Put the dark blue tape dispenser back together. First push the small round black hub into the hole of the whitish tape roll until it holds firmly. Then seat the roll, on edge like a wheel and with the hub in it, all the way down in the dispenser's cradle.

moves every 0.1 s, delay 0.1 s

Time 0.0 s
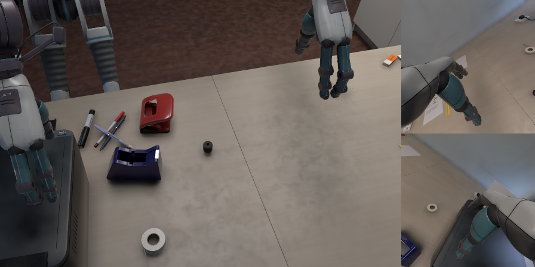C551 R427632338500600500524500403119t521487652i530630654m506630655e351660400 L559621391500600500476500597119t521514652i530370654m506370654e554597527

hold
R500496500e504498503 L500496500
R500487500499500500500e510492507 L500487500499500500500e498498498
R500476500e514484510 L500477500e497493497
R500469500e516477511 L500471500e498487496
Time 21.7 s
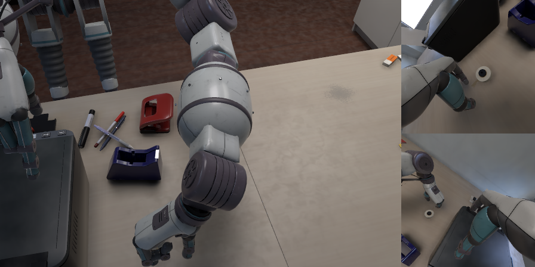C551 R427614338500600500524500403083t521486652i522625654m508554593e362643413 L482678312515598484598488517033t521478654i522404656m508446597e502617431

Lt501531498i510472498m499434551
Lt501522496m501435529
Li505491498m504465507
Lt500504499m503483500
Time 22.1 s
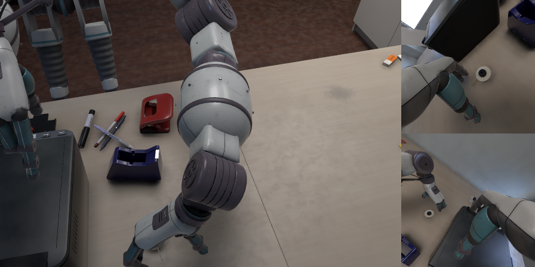C551 R427614338500600500524500403083t521486652i522625654m508554593e362643413 L482678312515598484598488517115t522512652i532372654m507380655e502617431

hold
hold
L494500507503501502500t500494502i500501501m500500499
L488500516506502505500t500491502i500504501m500505500
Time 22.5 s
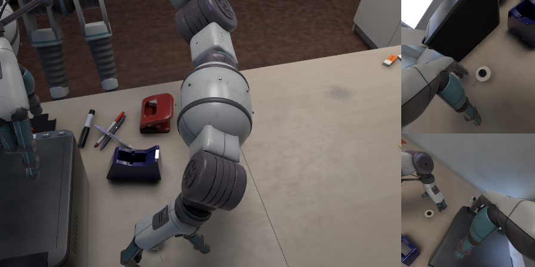C551 R427614338500600500524500403083t521486652i522625654m508554593e362643413 L482678313514598485598489517119t522513652i534371654m509371655e502617431

L482501525508503508500t500489501i500507501m500508500
L480501529510504509500t500489500i500509500m500510500
L483503525509503508500t500490500i500510500m500511500
L488505517507502505500t500490500i500510500m500511500
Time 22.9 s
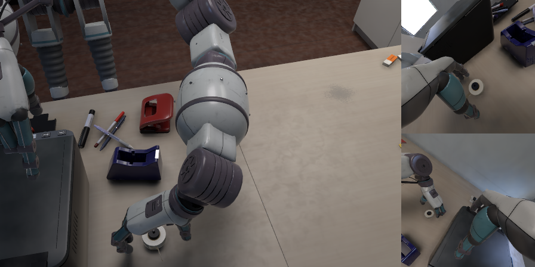C551 R427614338500600500524500403083t521486652i522625654m508554593e362643413 L474678322504600495599497511100t522500653i534380655m509380654e502620433

L494509509504501503500t500490500i500510500m500511500
L498510502t500496500i500511500m500511500
L501511499t500497500i500504500m500505500
L500510499t500497500i500504500m500504500
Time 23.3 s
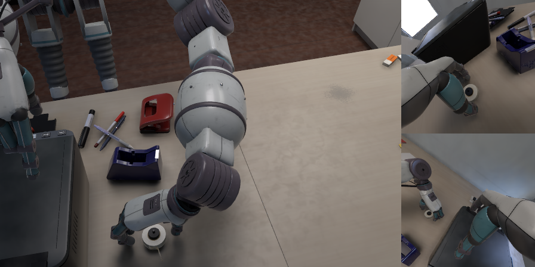C551 R427614338500600500524500403083t521486652i522625654m508554593e362643413 L472682326500600500599500510077t522491654i534393655m509394654e501621434

L500506500i500503500m500502500
Lt500497500
L500500500t500496500i500502500m500503500
Lt499500500m500501500
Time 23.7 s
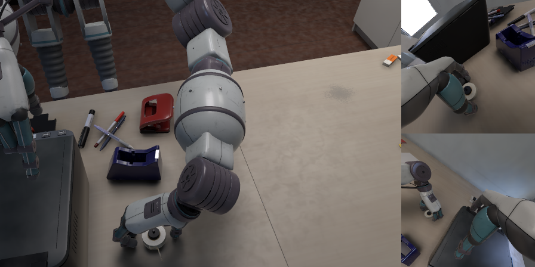C551 R427614338500600500524500403083t521486652i522625654m508554593e362643413 L472684326500600500599500510070t522487654i534396655m509397655e500622434

Lt500498500i500502500m500502500
Li500503500m500503500
Lt500496500i500505500m500505500
Lt500496500i500505500m500505500
Lt500496500i500505500m500505500
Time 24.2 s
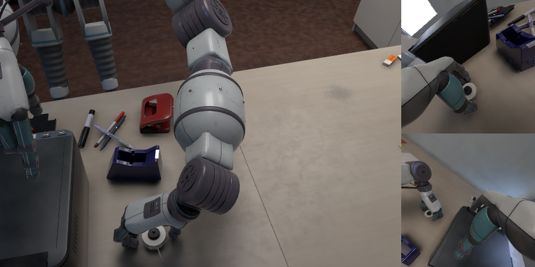C551 R427614338500600500524500403083t521486652i522625654m508554593e362643413 L472684326500600500599500510062t522484654i534401655m509402655e500622434

Lt500496500i500505500m500505500
Lt500496500i500505500m500505500
Lt500496500i500505500m500505500
Lt500496500i500505500m500505500
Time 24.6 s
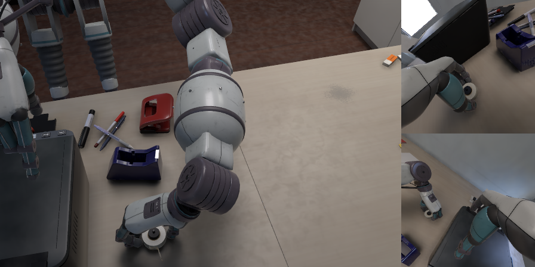C551 R427614338500600500524500403083t521486652i522625654m508554593e362643413 L472684326500600500599500510051t522479654i534407655m509408655e500622434

Lt500496500i500505500m500505500
Lt499500500i500506500m500505500
Lt500496499i500502499m500501499
Lt501489498i499504499m500503498
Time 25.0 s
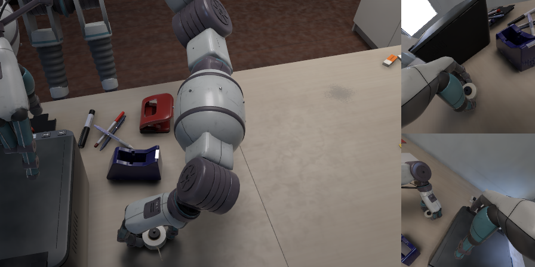C551 R427614338500600500524500403083t521486652i522625654m508554593e362643413 L472684326500600500599500510047t521479654i534412655m509412655e500622434

Lt502481497i499505499m500505498
Lt501481497i499508499m500508498
Lt501482497i499510498m500509498
Li499511498
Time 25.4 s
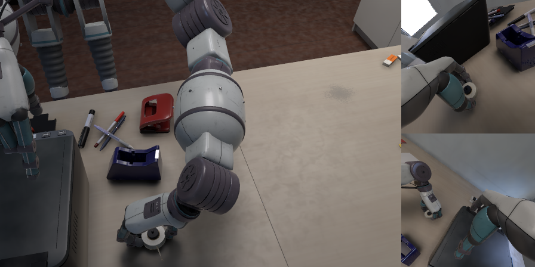C551 R427614338500600500524500403083t521486652i522625654m508554593e362643413 L472684326500600500599500510045t522476653i534410655m509411654e500622434

L500496500
L501490500i499510498
L501487500
L500487500
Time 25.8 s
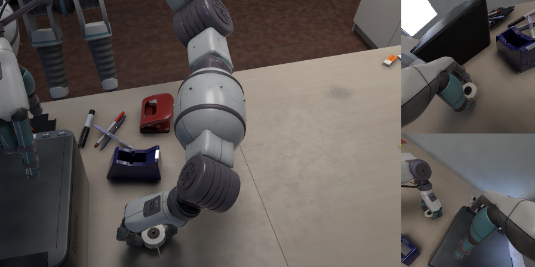C551 R427614338500600500524500403083t521486652i522625654m508554593e362643413 L473681326500600500599500510045t522476653i534411655m509412654e501621434

L499491500
hold
hold
hold
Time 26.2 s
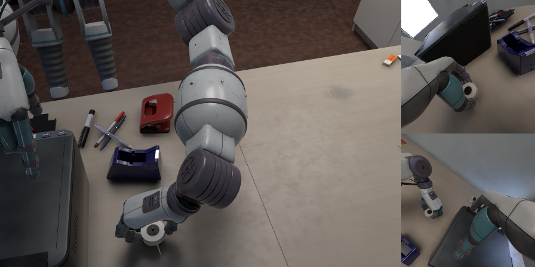C551 R427614338500600500524500403083t521486652i522625654m508554593e362643413 L472679326500600500599500510045t522476653i534411655m509412654e501621434

hold
L500499498501498502500
L500498496503495505500
L501497493505492507500
L501497492506490509500
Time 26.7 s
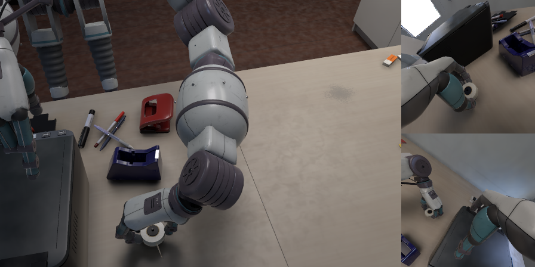C551 R427614338500600500524500403083t521486652i522625654m508554593e362643413 L472678325496600503599504515045t522476653i534411655m509412654e500620432

L502497491506488510500
L502497491507487511500
L502496490507486511500
L502496490507486511500
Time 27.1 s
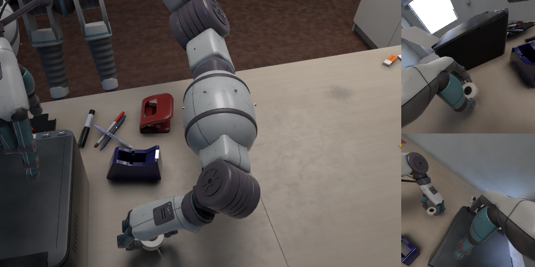C551 R427614338500600500524500403083t521486652i522625654m508554593e362643413 L472677321480597510593516532045t522476653i534411655m509412654e497619429

L502497490507486511500
L501497490507487511500
L501497491507487511500
L502497491507486511500
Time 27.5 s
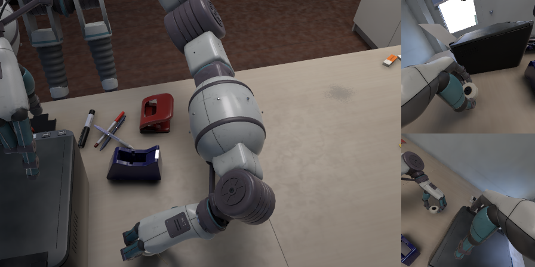C551 R427614338500600500524500403083t521486652i522625654m508554593e362643413 L472675317463592515582525551045t522476653i534411655m509412654e494618426

L502498491507486511500
L501498491506487511500
L501499491506487511500
L502500491507486511500
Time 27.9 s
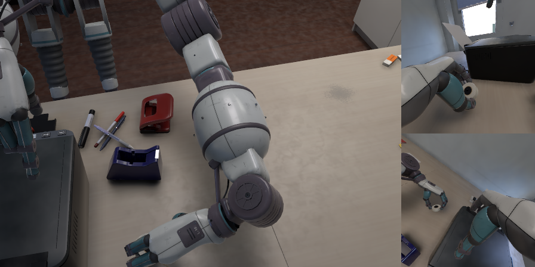C551 R427614338500600500524500403083t521486652i522625654m508554593e362643413 L472673314446583515566531568045t522476653i534411655m509412654e493619426

L502501492507486511500
L502501491507486511500
L502501492507487512500
L502500491507487512500
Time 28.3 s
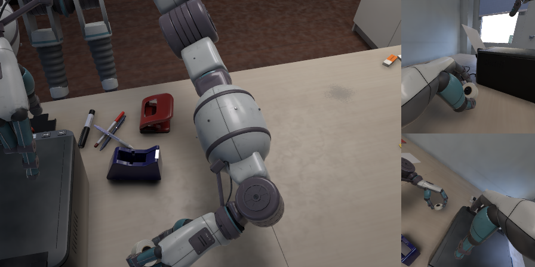C551 R427614338500600500524500403083t521486652i522625654m508554593e362643413 L472673310431571511546532583045t522476653i534411655m509412654e491621427

L501501492507486511500
L501502493507486511500e500515513
L501501493507486511500
L501501493506487510500
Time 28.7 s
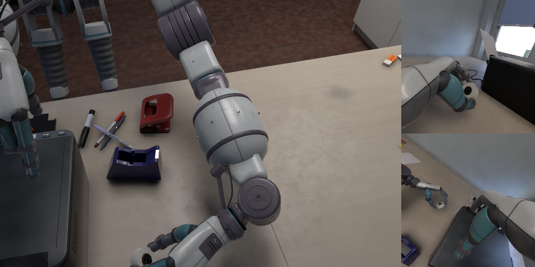C551 R427614338500600500524500403083t521486652i522625654m508554593e362643413 L472673306419558504525529592045t522476653i534411655m509412654e490626430

L500503497505490508500
L499505502503493506500
L499507507
L499508510500498501500
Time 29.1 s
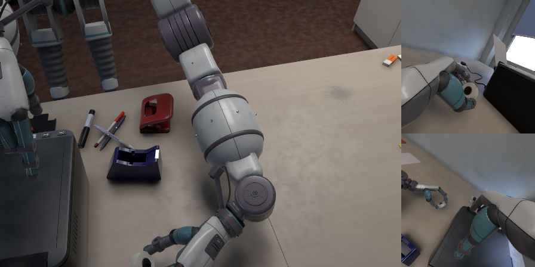C551 R427614338500600500524500403083t521486652i522625654m508554593e362643413 L472674305413549497510524596045t522476653i534411655m509412654e489631435

L500508511
L500509512
L500508512
L501508512
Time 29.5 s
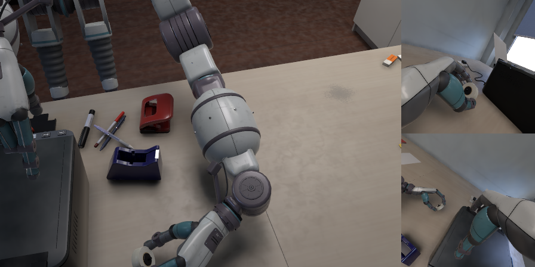C551 R427614338500600500524500403083t521486652i522625654m508554593e362643413 L472677309413549496509524597045t522476653i534411655m509412654e489634440

L501508511
L501507509
L500505506
hold
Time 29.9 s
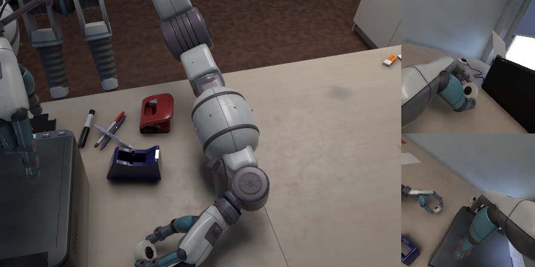C551 R427614338500600500524500403083t521486652i522625654m508554593e362643413 L472680314413549496509524597045t522476653i534411655m509412654e490638445

hold
hold
L500501500503499501500
L501501499506497501500
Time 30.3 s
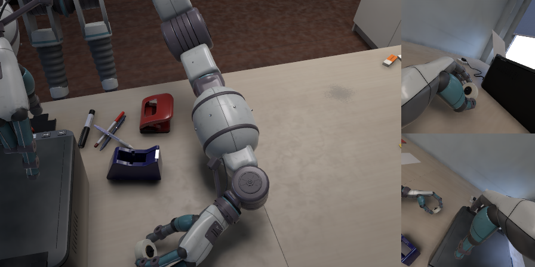C551 R427614338500600500524500403083t521486652i522625654m508554593e362643413 L472680314413549496508523597045t522476653i534411655m509412654e490638445

L502501498510494501500
L502501498513492501500
L502502498515490501500
L503501498515490501500t502482497
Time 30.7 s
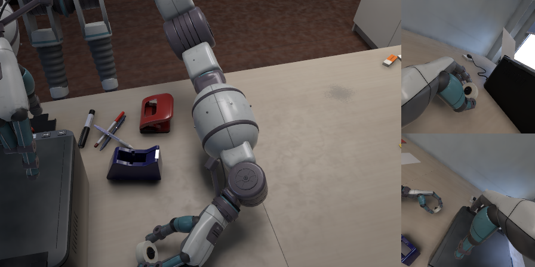C551 R427614338500600500524500403083t521486652i522625654m508554593e362643413 L473681313413548495498506600045t522476653i534411655m509412654e492639449

L503500497513491501500
L502501497510493501500
L501503498506496501500e506498503
L501503499e504498501
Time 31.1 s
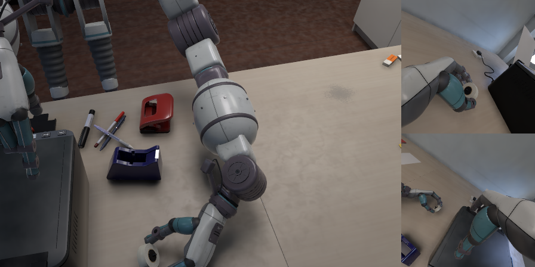C551 R427614338500600500524500403083t521486652i522625654m508554593e362643413 L474681312412548494489491599045t522476653i534411655m509412654e495639451

L501502499501499500500e501499500
L500502500
L499499501499501499500
L499496503497502499500
